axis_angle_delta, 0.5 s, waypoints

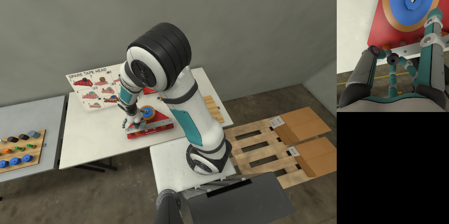R 387 274 1016, 0 -1 -100, -94 -35 0, 26, tips 0 -18 146, 100 -32 140, 13 18 146, -14 19 146, -89 -29 145. Base. Head -15 61. Camera 5 172 1776, 47 -13 -87, -26 -97 0

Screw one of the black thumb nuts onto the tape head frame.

position: -1.8 7.6 -0.1; rotation: 0.04 0.02 1.00 15.4; gripper: 1.2; thumb: 0.0 1.7 -0.9; index: 0.0 0.0 0.0; middle: -1.2 -1.3 -0.9; ring: 1.0 -1.4 -0.9; little: -0.1 0.0 0.0
base: 0.0 0.0 0.0
